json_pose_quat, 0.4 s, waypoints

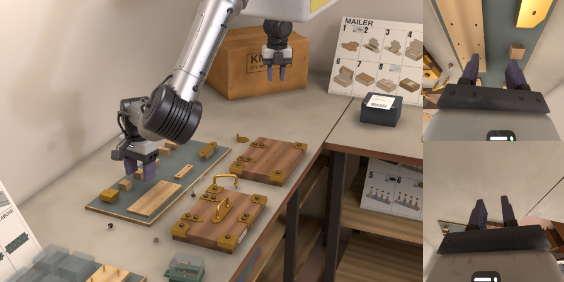R 197 -400 948, 0 0 -100, -86 -50 0, 30. L 305 276 875, -1 0 -100, 99 -14 -1, 52. Base. Camera -539 1464 1648, 42 -80 -43, -89 -46 -1
{"right": {"position": [0.197, -0.400, 0.948], "rotation": [0.001, -0.867, 0.498, 0.001], "gripper": 0.030}, "left": {"position": [0.305, 0.276, 0.875], "rotation": [0.003, -0.756, -0.655, 0.001], "gripper": 0.052}, "base": [0.000, 0.000, 0.000]}

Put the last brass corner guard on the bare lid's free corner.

{"right": {"position": [0.197, -0.400, 0.947], "rotation": [0.001, -0.868, 0.497, 0.001]}, "left": {"position": [0.355, 0.350, 0.875], "rotation": [0.003, -0.705, -0.709, 0.002]}, "base": [0.000, 0.000, -0.001]}
